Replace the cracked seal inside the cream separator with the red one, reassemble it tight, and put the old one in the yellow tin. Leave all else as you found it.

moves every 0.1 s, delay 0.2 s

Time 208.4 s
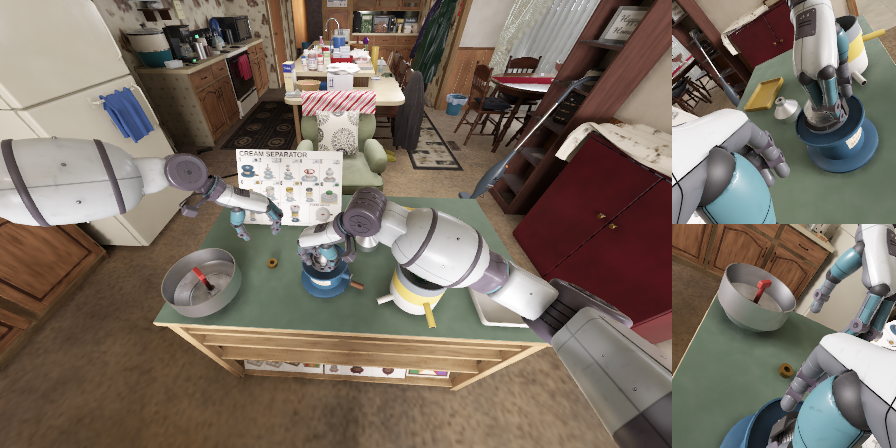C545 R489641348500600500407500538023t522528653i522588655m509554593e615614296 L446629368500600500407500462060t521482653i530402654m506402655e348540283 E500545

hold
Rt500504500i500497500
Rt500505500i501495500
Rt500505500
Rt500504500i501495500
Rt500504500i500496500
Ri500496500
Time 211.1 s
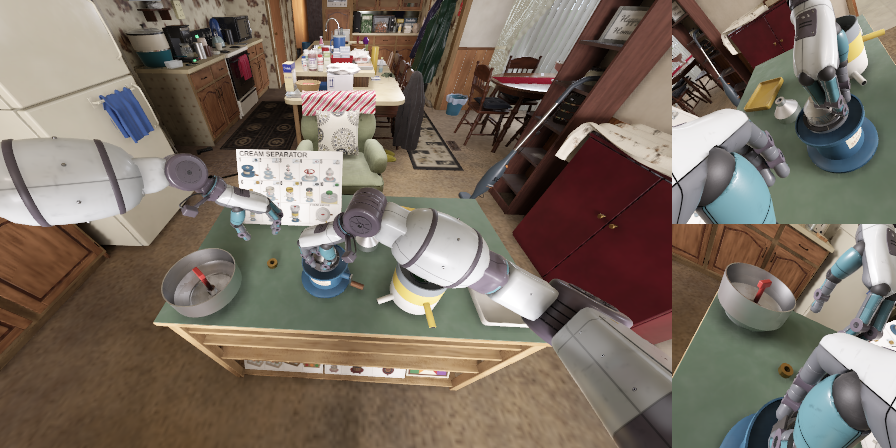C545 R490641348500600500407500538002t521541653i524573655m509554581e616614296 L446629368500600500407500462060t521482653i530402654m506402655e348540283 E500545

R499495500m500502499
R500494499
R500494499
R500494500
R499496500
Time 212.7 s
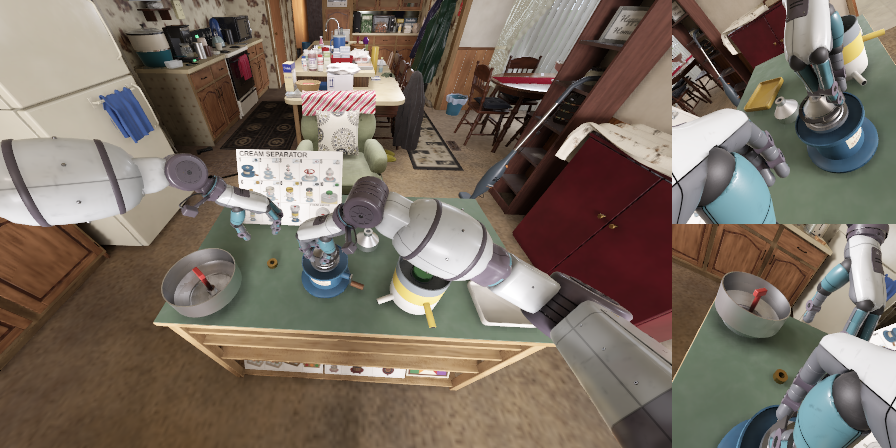C545 R490632348500600500407500538003t521541653i524573655m509556579e615610299 L446629368500600500407500462060t521482653i530402654m506402655e348540283 E500545

R500473499e499486510
R500473500e499485511
R501474501
R503478504 L500501500
R508480509500501500500
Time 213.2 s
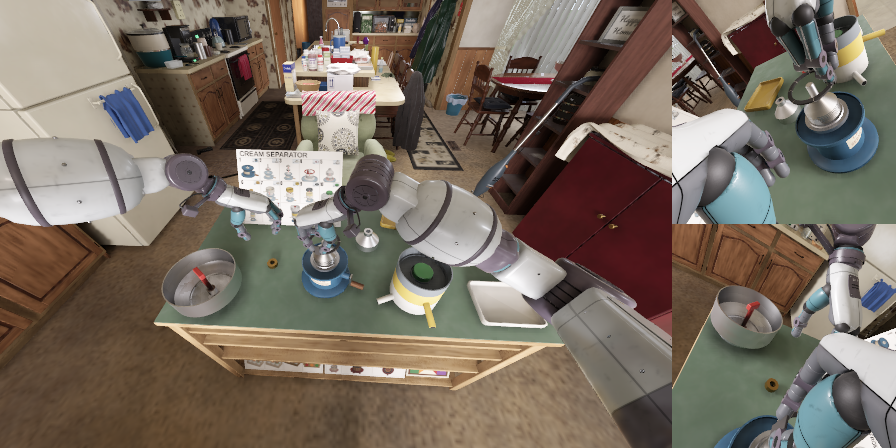C545 R490619347500600500408500538003t521541653i524573655m509556579e615604304 L446629368500600500407500462060t521482653i530402654m506402655e348540283 E500545

R516487516499503500500
R523492522499504500500
R528497529500505500500
R529499532500506500500
R530501533500506500500
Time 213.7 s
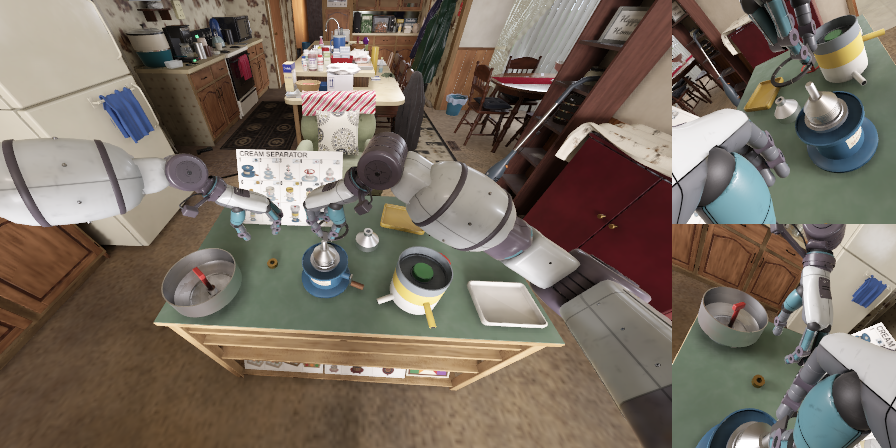C545 R498613356500600500409500542003t521541653i524573655m509556579e619600304 L446629368500600500407500462060t521482653i530402654m506402655e348540283 E500545

R530502532500506500500
R533503532501506500500
R534504533501506500500
R533505533501506500500
R531508531500506499500
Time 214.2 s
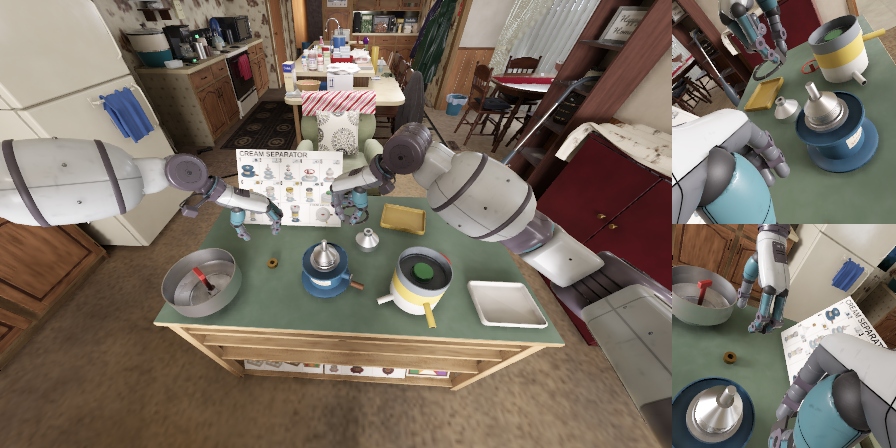C545 R514614372499600500414499552003t521541653i524573655m509556579e626597300 L446629368500600500407500462060t521482653i530402654m506402655e348540283 E500545

R529512530500506499500
R528514530500506500500
R529517528501505500500
R530518526501505500500e508499494
R530519525501506500500
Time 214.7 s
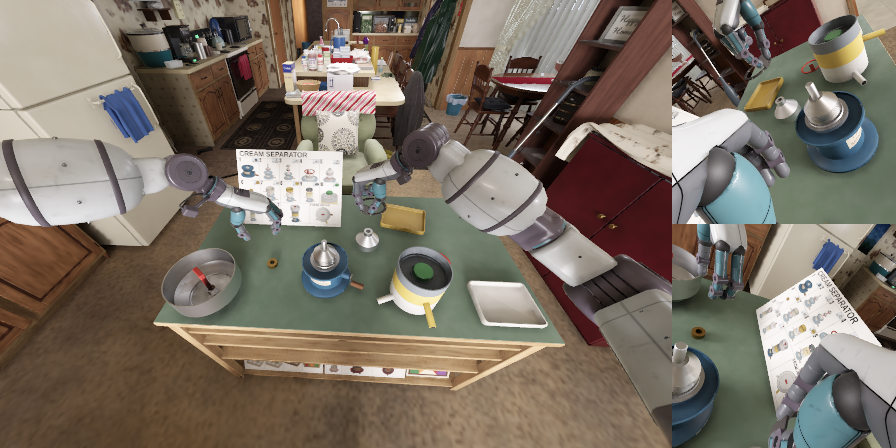C545 R529620388499600499420500560003t521541653i524573655m509556579e629597298 L446629368500600500407500462060t521482653i530402654m506402655e348540283 E500545

R530519526501506500500
R531519526501506500500
R532519527500506499500
R532519526500506499500
R531519526501506500500
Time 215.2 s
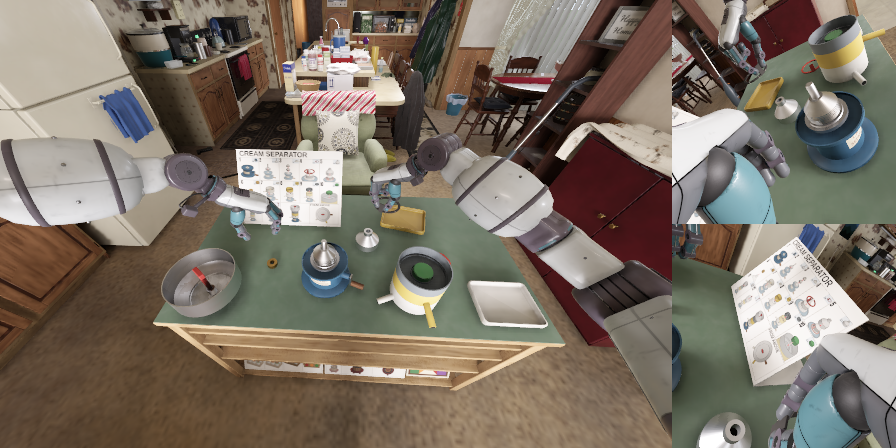C545 R545629400499600500426500567003t521541653i524573655m509556579e631597295 L446629368500600500407500462060t521482653i530402654m506402655e348540283 E500545

R530520526501505500500
R529520527501505500500
R528519526501505499500
R526520523501505499500
R520523518500504499500
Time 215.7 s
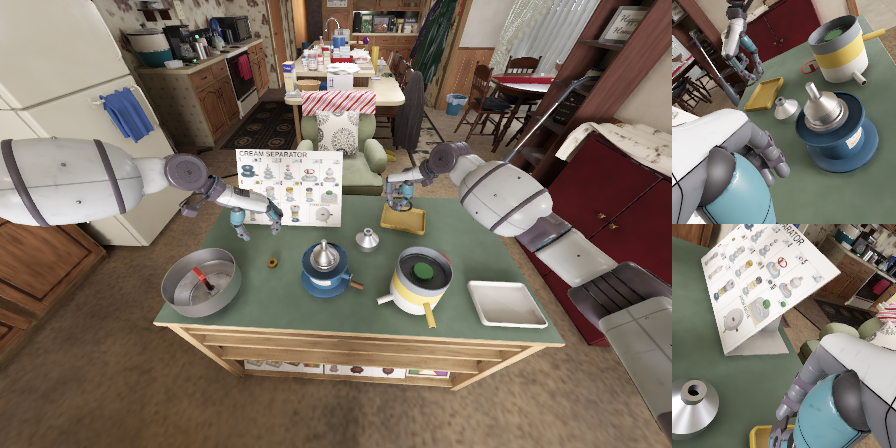C545 R560639414499600500433500574003t521541653i524573655m509556579e629599296 L446629368500600500407500462060t521482653i530402654m506402655e348540282 E500545

R514527513500503500500
R507530506501502500500e496507498
R503531502
R501528500
R499527500
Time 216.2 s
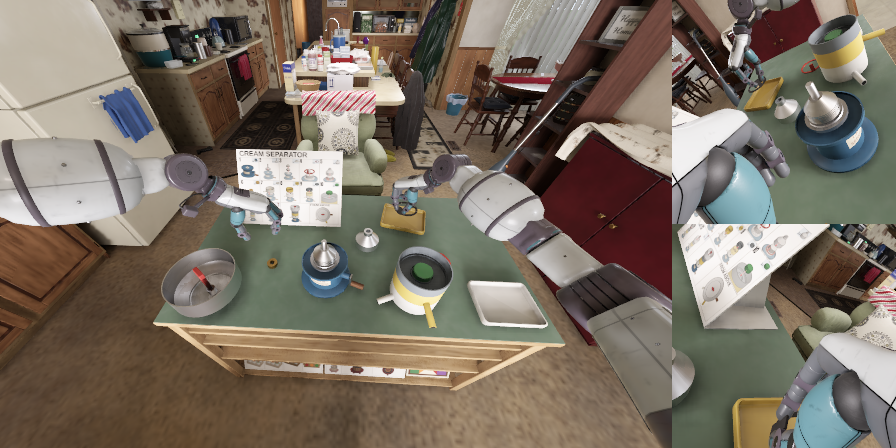C545 R567652419499600500436500577003t521541653i524573655m509556579e626602296 L446629368500600500407500462060t521482653i530402654m506402655e348540283 E500545

R500520500
R500512501
hold
hold
hold
